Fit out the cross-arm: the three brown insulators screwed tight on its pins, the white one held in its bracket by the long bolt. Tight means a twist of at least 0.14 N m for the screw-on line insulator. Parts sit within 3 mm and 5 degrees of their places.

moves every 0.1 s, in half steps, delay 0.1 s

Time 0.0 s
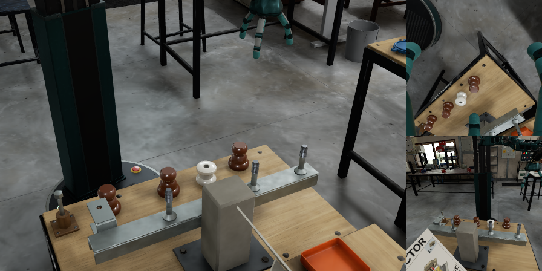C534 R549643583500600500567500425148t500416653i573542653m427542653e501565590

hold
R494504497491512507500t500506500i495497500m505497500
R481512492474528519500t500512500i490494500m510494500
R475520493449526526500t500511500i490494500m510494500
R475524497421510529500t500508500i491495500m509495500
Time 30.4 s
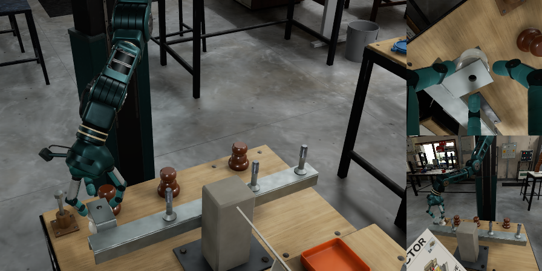C534 R444676447500600499555501584060t500461652i533519652m467519652e461608527

R411514566502498500500t500497501m497502501
R414520562502498500500
R428518554
R446512540
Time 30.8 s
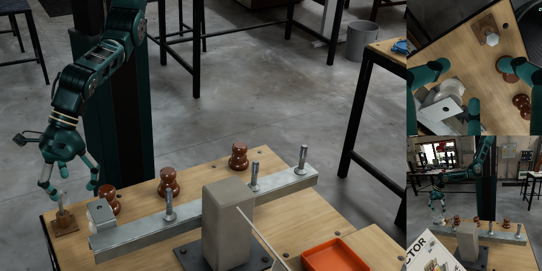C534 R426678460500600500553500585074t500455653i539522653m461523653e454614539

R463508528
R481506514
R494502505
hold
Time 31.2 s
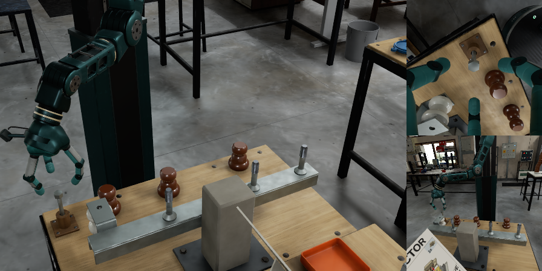C534 R418680467500600500552500585074t500455653i539522653m461523653e451616543

hold
R502516500t500503500i497499500m503498500
R502530500t500509500i493496500m508496500
R500534500t500513500i489494500m511494500
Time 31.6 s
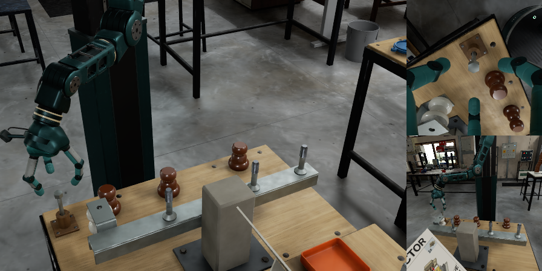C534 R417680467500600500552500585074t500455653i539522653m461523653e451616543

R500530500t500513500i489494500m511494500
R500528500t500504499i496498499m504497499
R500522500t500513496i484491494m516491494
R500512500t500503500i496498500m504498500
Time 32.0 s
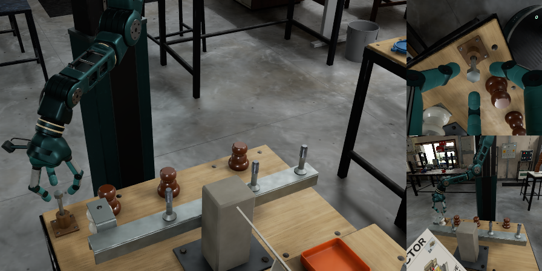C534 R418688467500600500552500585047t500469653i528516653m472516653e451615541

Rt500508498i490494497m510494497
Rt500497502i504502503m497502503
Rm497502502
Rt500499501i502501502m498501502
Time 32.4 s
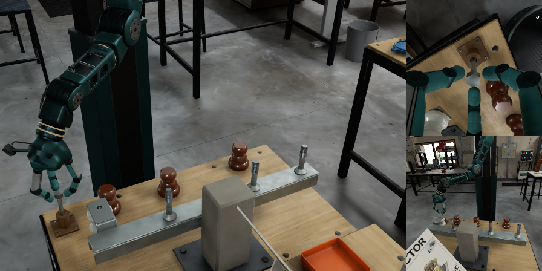C534 R417690467500600500552500585028t500476651i519511650m481511650e451615541

Rt500507500i494497500m506497500
Rt500512500i489494500m510494500
Rt500511500i490494500m510494500
Rt500504499i494497498m506497498
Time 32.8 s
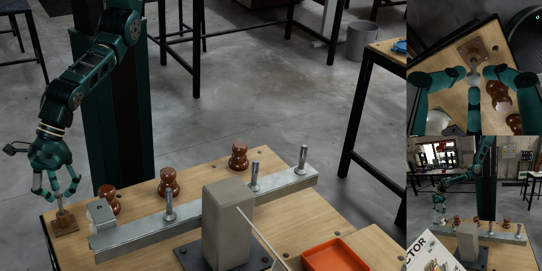C534 R418690467500600500552500585023t500480652i517510653m483510653e451615541

Rt500508495i488493492m513493492
Rt500515492i481489487m520489487
R500500500t500516492i480489487m520488487
R500494500t500515492
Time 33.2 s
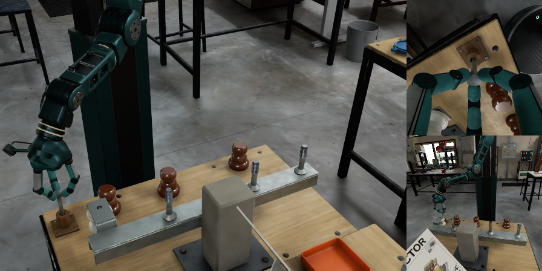C534 R418690467500600500552500585014t500484652i513508652m487508652e451615541

R500470500
R500440500
R504410498500504500500
R511394493502506500500
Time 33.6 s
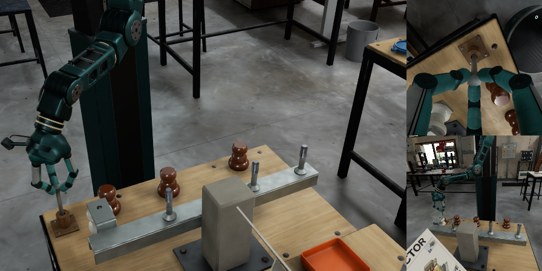C534 R417683467500600500553500585013t500485651i513507651m487508652e451616543

R530392481502506500500
R549400466
R565418452
R580432443500498500500
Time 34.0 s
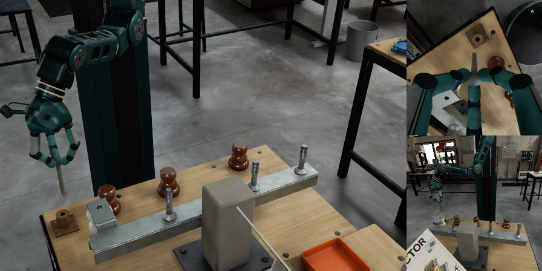C534 R424660463500600500556500583013t500485651i513507651m487508652e453615539

R584444440500496500500
R582454443502494500500
R569474452
R554496464
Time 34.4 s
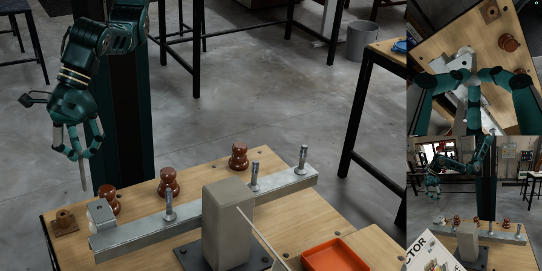C534 R441648450500600500553500585013t500485651i513507651m487508652e459608528

R532518478
R513530490498502500500
R502522498
hold
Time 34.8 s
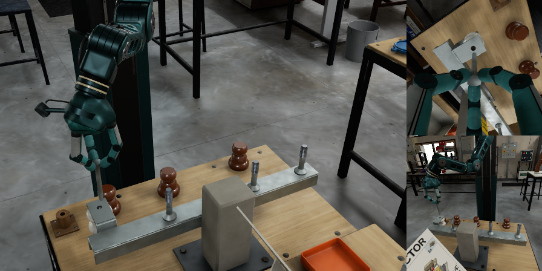C534 R449651445500600500554500584013t500485651i513507651m487508652e463606524

hold
R492504501500500498500
R484510500
R488516501500500498500
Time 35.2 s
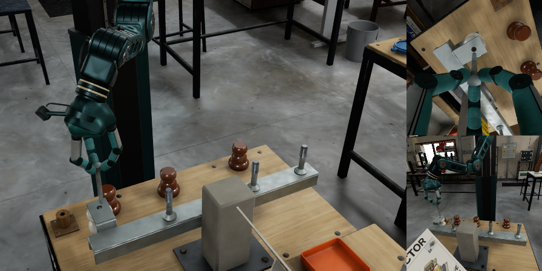C534 R449652445500600500554500584013t500485651i513507651m487508652e462606525

R496518500
R500524500
R500530500
R500536502i482489488m519488487
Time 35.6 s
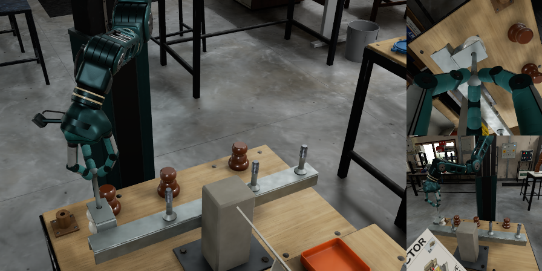C534 R447656445501600500554499584013t500485651i513507651m487508652e461606525

R500540500
R500542500
R500542500
R500536500
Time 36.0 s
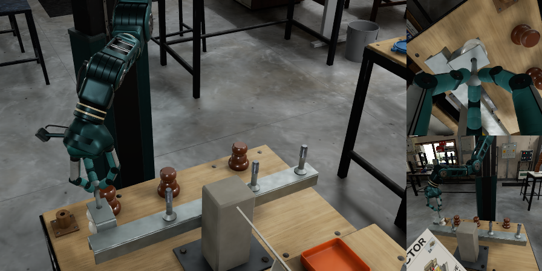C534 R447665445501600500554499584013t500485651i513507651m487507652e461607525

R500528500
R500526500
R500528500
R500528500
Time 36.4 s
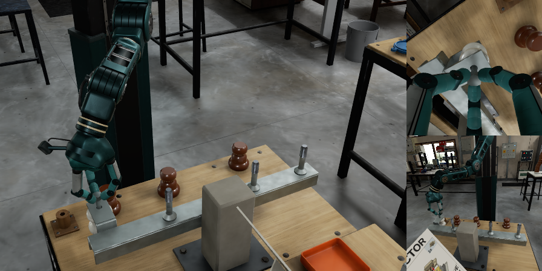C534 R447673445501600500554499584013t500485651i513507651m487507652e461606525

R500526500
R502516502
hold
Ri482489489m519488487
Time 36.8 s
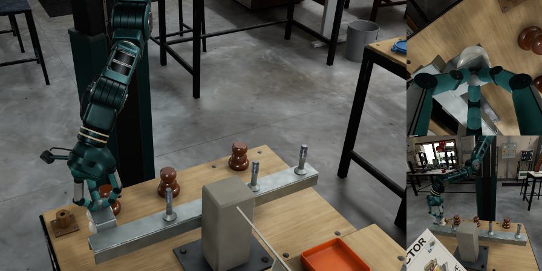C534 R447678445501600500554499584013t500485651i513507651m487507652e461605524

R500498500
Rt500511494i486491492m515491491
Rt500504498i495497497m505497497
R500500500500502500500t500499500i501500500m499500500
R500498500t500499500
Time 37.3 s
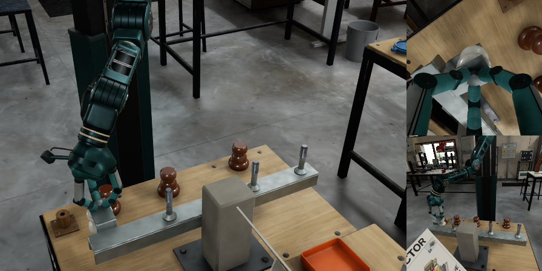C534 R447678445501600500554499584014t500484651i513508652m487508652e461605524

R500492500500504500500t500498500i501501500m499501500
R498472504500506500500t500498500i502501500m498501500
R498456516500510500500t500495500i505503500m495503500
R495472549500520500500t500489500i510506500m490506500
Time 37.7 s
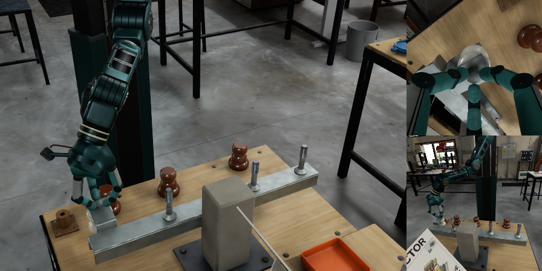C534 R447676445501600500556500583018t500482652i515509652m485509652e462606525

R493498581500528502500t500484500i514508500m486508500
R491518602502534502500t500482501i516509501m484509501
R490530606502538500500t500484501i515509501m485509501
R489540602502538500500m490506500
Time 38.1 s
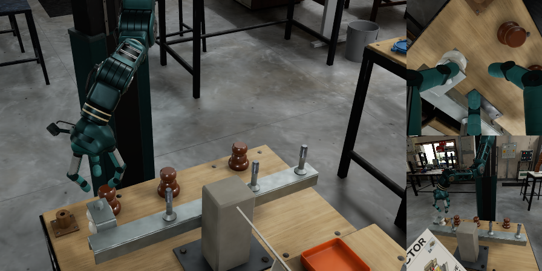C534 R445673460500600499571500570051t500465652i529517652m471517652e463616539

R490546592502536500500t500495500
R493556567502532500500
R496562541502526502500
R498554520502518502500
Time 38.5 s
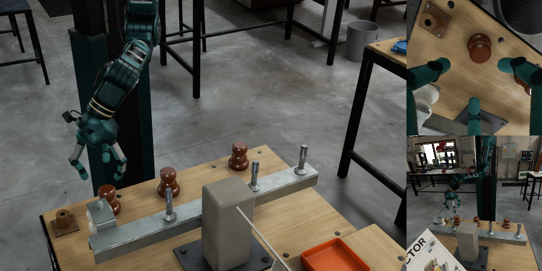C534 R443683480501600499588500548073t500455653i538522653m461522652e464622554

R501540506500512500500
R500522500500506500500
hold
hold
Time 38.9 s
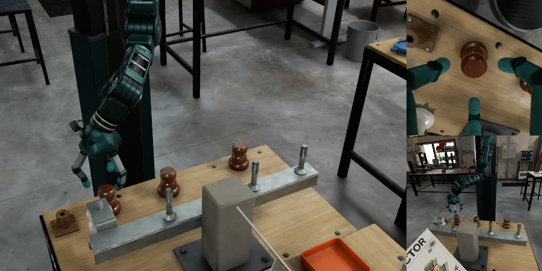C534 R443692482500600500592500539073t500455653i539522653m461523652e464622554

hold
R500514500t500505500i496498500m504498500
R502528500t500508498i490494497m510494498
R500532500t500502500i498499500m501499500
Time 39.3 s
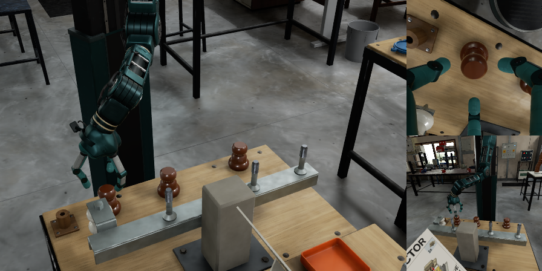C534 R443692482500600500592500539073t500455653i539522653m461522652e464622554

R500530500t500505499i494496499m506497499
R500528500t500499501i502501501m498501501
R500524502
Ri503502501
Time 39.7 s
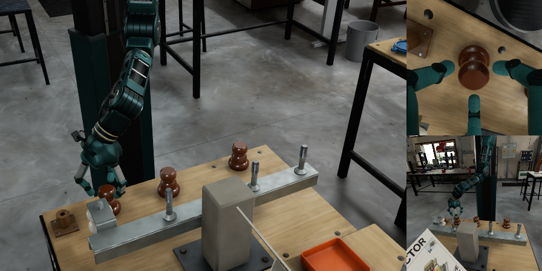C534 R443699482500600500592500539059t500462652i532518652m467519652e464621551

R500502500
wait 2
Rt500506500i495497500m505497500
Rt500512500i490494500m510494500
Rt500513500i489494500m510494500
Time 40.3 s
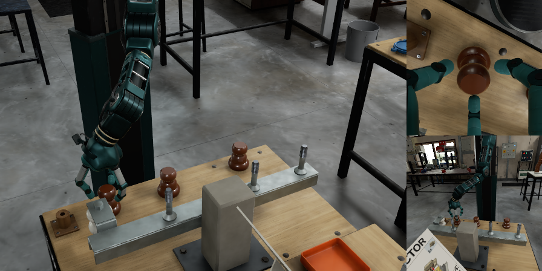C534 R443702483500600500592500539063t500460653i534520653m465520652e464621551

Rt500503499i496498499m503498499
Rt500508497i489494496m511494496
Rt500517493i481489490m520488490
Rt500522490i475486486m526485486
Rt500521491i476486487
